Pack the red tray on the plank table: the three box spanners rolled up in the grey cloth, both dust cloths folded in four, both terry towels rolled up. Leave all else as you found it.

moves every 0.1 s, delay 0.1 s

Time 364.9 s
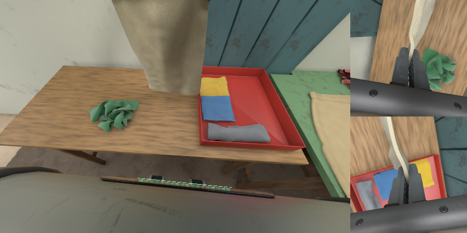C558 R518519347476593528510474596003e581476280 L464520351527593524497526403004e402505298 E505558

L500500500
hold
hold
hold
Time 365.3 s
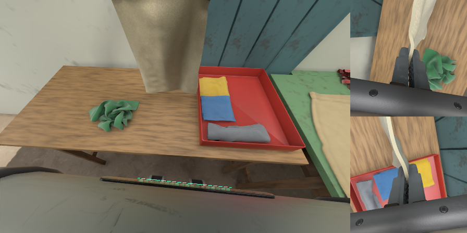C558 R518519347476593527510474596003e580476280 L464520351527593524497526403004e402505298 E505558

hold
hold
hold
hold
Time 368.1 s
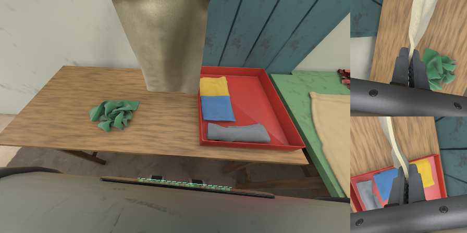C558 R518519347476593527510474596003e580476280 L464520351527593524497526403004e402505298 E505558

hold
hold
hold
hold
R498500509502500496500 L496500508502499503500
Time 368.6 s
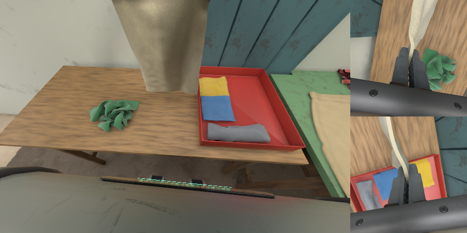C558 R518519347476593527510474596003e580476280 L464520351527593524497526403004e402505298 E505558

R496500518503501493500e476496506 L491500517504498506500
R494500522504502491500 L489500522505498507500
R495499523505502492500 L490500523505498507500
R499501529507501495500 L495500529507499504500
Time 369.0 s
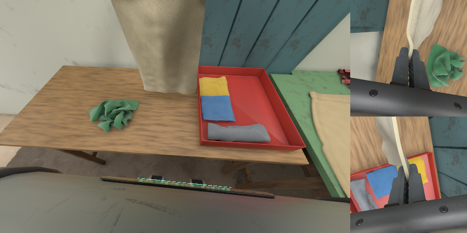C558 R517519353484594531509470595003e573475282 L461519357520594529497530405004e404504299 E505558

R502503537509501498500 L500502537509499501500
R503505540510501499500 L502505541510499500500
R502506539510501499500e486511511 L502507539510499500500e510502507
R502508535509501500500e488511510 L502509534509499499500e508503505
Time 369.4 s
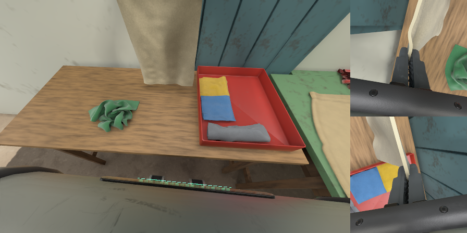C558 R517520368490591541509460591003e565479288 L460520371516590539497540409004e409504302 E505558

R501510530508500500500e491512510 L502510530508500499500
R502515523506500500500 L502514524506500500500
R501518516 L501517516
R500519506 L500519506
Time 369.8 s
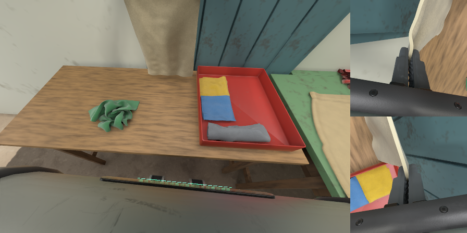C558 R518525381490586551509450586003e561484292 L461525384517586549498550413004e412506304 E505558

R499520498499500500500 L500521498499500500500
R500520488497500500500 L499520489497500500500
R500520481496500500500 L499520481496500500500
R499520475494499500500e510494495 L498520475494500500500
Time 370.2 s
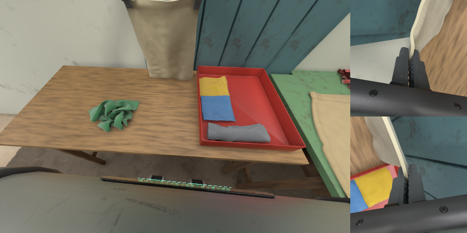C558 R518534380490586549509451587003e563487293 L461534384516586548498549413004e410511304 E505558

R498521471491499500500e509495495 L498522471491501500500
R497523468490499501500e510497496 L498524468490501501500
R498526467490500501500e511499497 L498526466490501501500
R499528466489500500500e510501499 L498528466489501501500
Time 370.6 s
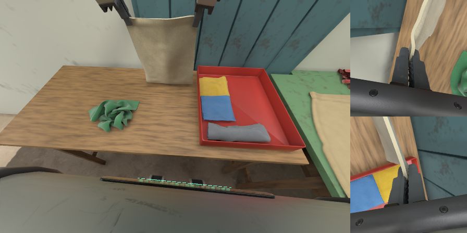C558 R517543369489591540508461592003e568485291 L460543372516591538497539408004e404514302 E505558

R498528466488499500500e509503500 L497528466488500501500
R498529466488499501500e508506502 L498529467488500501500
R498529467488499501500e507508503 L498529467488501500500
R498529468488499501500e506509504 L498529468488501500500
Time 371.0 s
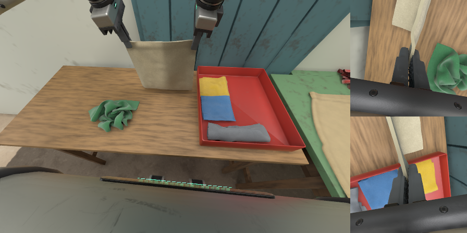C558 R516555354488596525508476597003e572486291 L459555358515596523496524403004e399519298 E505558

R498529468488499501500e504509504 L498529468488501501500
R498529468487499501500 L499529468488501501500
R498529468488499500500 L498529469488501501500
R498529468488499500500 L498528469488501501500
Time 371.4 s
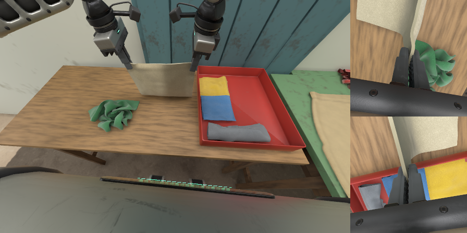C558 R515567341487599507507493600003e574489292 L458567344514599506494507400004e395523296 E505558

R498528469488499501500 L498528468488501501500e496508496
R498528469488499501500 L498528468488501500500e494508494
R498528468488499501500 L498528469488501500500e497510496
R498527468487499501500 L498528469487501501500e498512497
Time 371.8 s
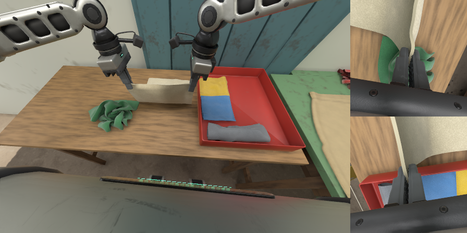C558 R514580327486599490505511599003e576496295 L457579331513598489493489401004e392527294 E505558

R499526469488499501500 L498526469488501501500e497511496
R499526471488499501500 L498525471488501501500e498511497
R498523474488500501500e503527507 L498523474488501500500
R499522481488499501500e502530507 L499522481488501500500
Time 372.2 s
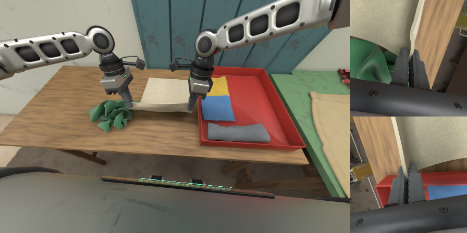C558 R513591314485595473504528596003e576503298 L456591318512595471492472404004e391532292 E505558

R500521489488499501500 L500521489488501501500
R500521497488499500500 L500522496488501501500
R500522503488499500500 L500522503489500501500
R500522509489499501500e489536506 L500522510489500500500
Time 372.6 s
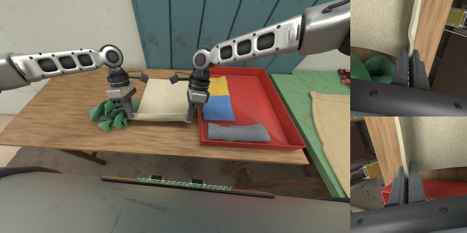C558 R513600309484589456502545590003e576516301 L456600312510588454491455411004e394537294 E505558

R501521515491500501500e487538503 L501521515490501500500
R501518517493500501500e484530503 L501518517493501501500
R501513515495500500500 L501513515496501501500
R500507509 L501506509498500500500
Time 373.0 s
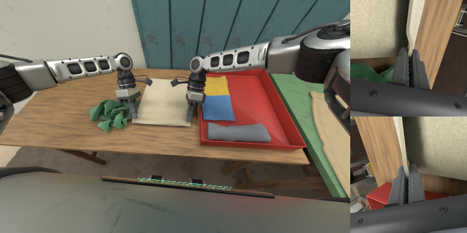C558 R513608314483581444501557582003e570530302 L456609318509581442491443418004e403543299 E505558

L500502503
R501500501500500500500
hold
hold
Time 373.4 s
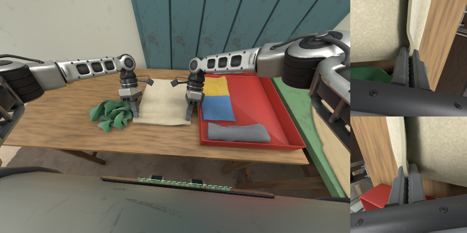C558 R513611316484580443501558581003e567533303 L457611320509580440490441420004e406544301 E505558

hold
R500499500500500500515 L500500501500500500504
R500499500500500500509 L500499501500500500508
R500498500
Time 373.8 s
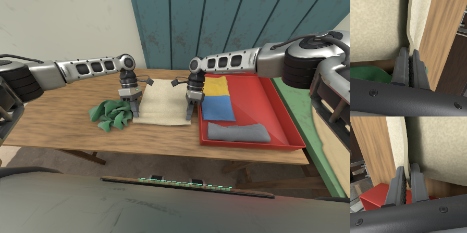C558 R514611316483580442501559581009e567533303 L457610320509580441491441419004e406544301 E505558

R500498500499500500500 L500498501
R500496505498500501500 L501496506498500500500
R500494511497500501504 L501493512496501500504
R500491516497500500500 L502491516
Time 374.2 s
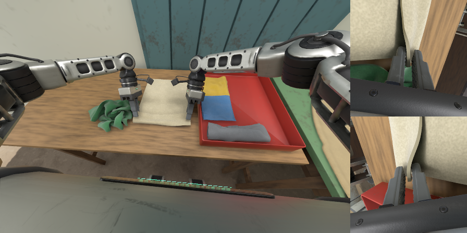C558 R514609317483579441501560580012e567533303 L457610321510579440491441420012e407544302 E505558

R499489517500500500514 L502489517500500501514
R498484517508500499500 L504484516508499500500
R496480515514501498513 L506480514515499500513
R494481507515501499500e514469499 L507482506516499499500e482483494
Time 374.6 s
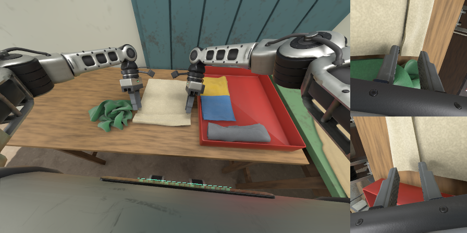C558 R513606323483579441501560580030e564532303 L458606327509579439491440421030e411542304 E505558

R492487499513501500512 L508486498513499499512
R493490496512501499500 L507489495511499499500
R492490495512501499510 L507490495512499499510
R492492494512501500500 L507493493512499499500
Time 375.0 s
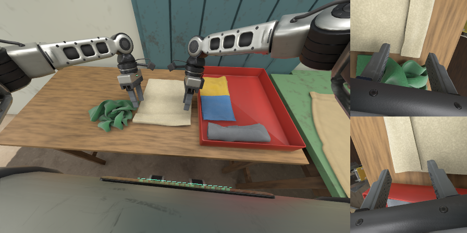C558 R510598325484591461503540592055e569520303 L461598329511591459491460409055e404536302 E505558

R492496492512501500510 L507497491511499499510
R493499491511501499500 L506499490511499500500
R492500491511501499507e498480497 L506500490511499500507
R492502492511500499500 L506503491512499499500
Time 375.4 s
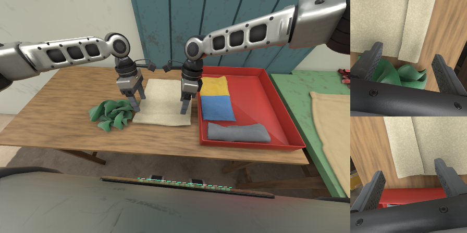C558 R507596323484596476504525597075e572512301 L464596326512596474492475404075e398534298 E505558

R493505493512500499506 L506506492512500499506
R493507493512501499500 L506507492511500499500
R493506494511501500500 L506506493510499499500
R496504496 L504504496507499500500
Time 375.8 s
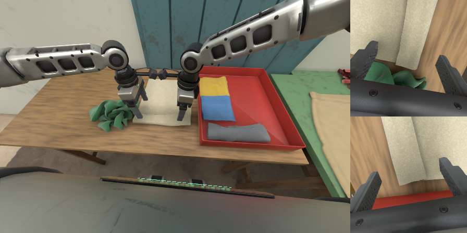C558 R504598319486599495506506600088e569505300 L467598322513599493493494400088e394535295 E505558

R499502499502500500500
hold
hold
R500514500500500496494 L500515498500501503494
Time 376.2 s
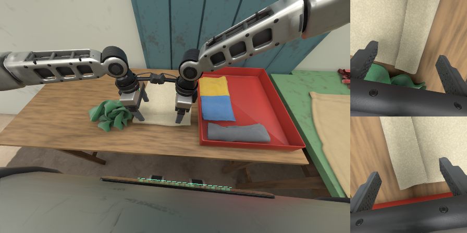C558 R503599318486599501506500600088e567503300 L468599321513599500494500400088e394535294 E505558

R500528500500500493492 L500529497500501506492
R500532499499500494500e487525508 L499532498499500505500e510510507
R500526499e497528506 L499526499
R500518499e502519503 L500518499
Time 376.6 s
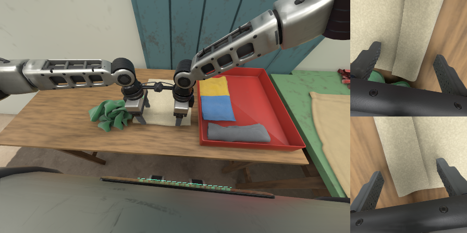C558 R503608318493600500506500600080e562510302 L468608320508600499493499400080e397538296 E505558

R500512500e501509501 L500512499
Re498505501 L500506500
R500502500500500500503 L500502500500500500503
R500500500
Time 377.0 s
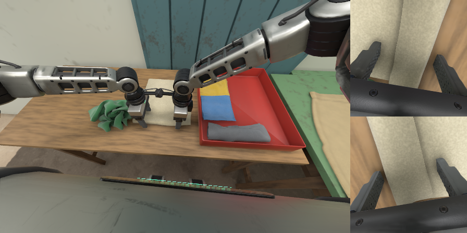C558 R503614318493600500506500600080e562515303 L467614320507600499493499400080e398541296 E505558

R500500500500500500496 L500500500500500500495
R500500500
hold
R500501500
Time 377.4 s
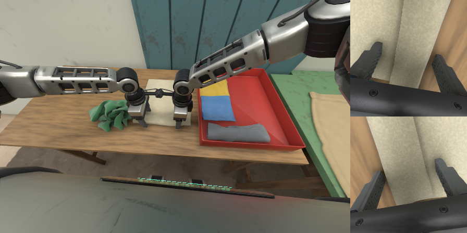C558 R503614318493600500506500600076e562516303 L467614320507600499493499400076e398541296 E505558

R500501500500500500492 L500500500500500500492
R500500499 L500501499
R500500497500500500490 L500501497500500500492
R500500496500500500490 L500500496
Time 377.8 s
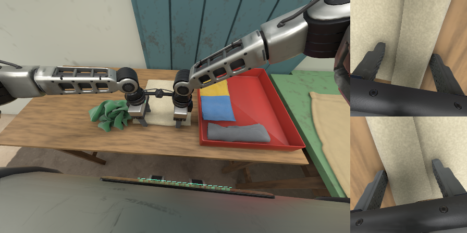C558 R503614318493600500506500600068e562516303 L467614320507600499493499400068e398541296 E505558

R500500495500500500490 L500500495500500500490
R500500495500500500490 L499500495500500500490
R500500495500500500490 L499500495500500500490
R499500495500500500494 L500500495500500500490
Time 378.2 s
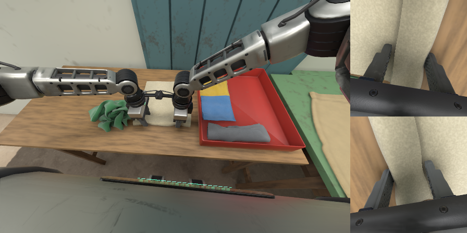C558 R503614316493600500506500600048e562515303 L467614318507600499493500400050e397541295 E505558

R499500495500500500490 L500501495500500500493
R499500496 L499501495
R500500496500500500490 L499500495500500500492
R500500495500500500490 L500500495
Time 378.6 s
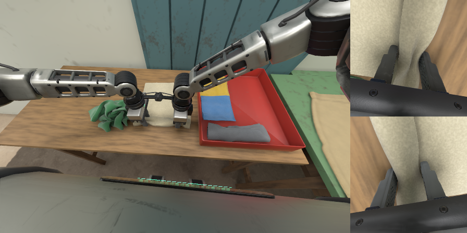C558 R502614314493600500506500600036e562515303 L467614316507600499493500400033e396541295 E505558

R500500495500500500493 L500500496500500500495
R500500496 L500500496
R500500497 L500500496
R500500498
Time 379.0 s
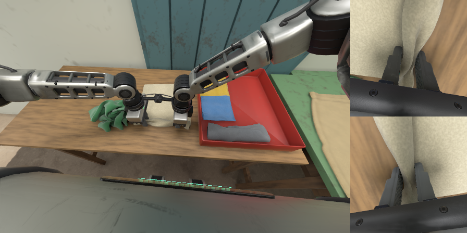C558 R502614312493600500506500600020e562514303 L467614314508600500493500400021e396541294 E505558

hold
hold
R500500500500500500505 L500501500500500500504
R500500500500500500512 L500501501500500500511
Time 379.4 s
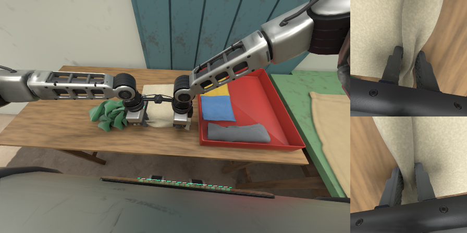C558 R502614311493600500506500600020e562514303 L467614313508600499493500400021e396541294 E505558

R500500502 L500501503500500501500
R500500505500500500516 L500500505500500501516
R500501508 L500500507
R500501509500501500516 L500500509500500500516
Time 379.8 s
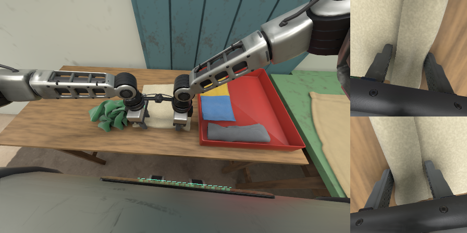C558 R503614313493600500506500600048e562514303 L467615315507600499493500400048e396541295 E505558

R501500509 L501500510
R501500509500500500512 L501500510500500500512
R501500508 L500500509
R500498507500500500504 L500498506500500500504
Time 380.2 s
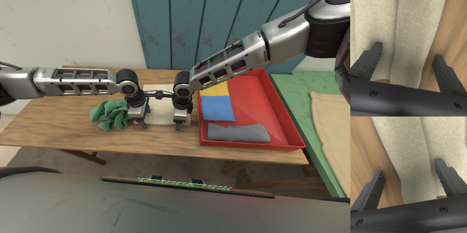C558 R503614316493600500507500600075e562516303 L467614319507600499493500400076e398541296 E505558

R500491504e500493499 L500492503
R501486501502500501496e501487498 L499486501501500499496
R505484497505500502500e509482496 L495483498504500497500
R508483495508500503496e515484495 L492483496507499496492
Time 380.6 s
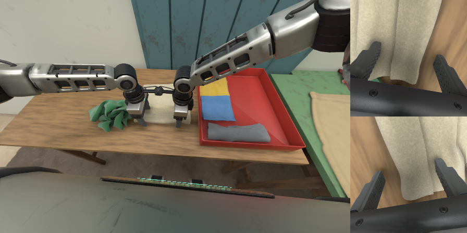C558 R503610318492600502507498600075e563513303 L467610320508600501493501400076e397540296 E505558

R509483494510500504500e520483493 L491484496509499495500
R510485493510501504492e519487493 L490485495510500495492
R511488490510501502500e514488494 L487488492511500497500
R512490487511501500491e508488495 L486491489511499499491
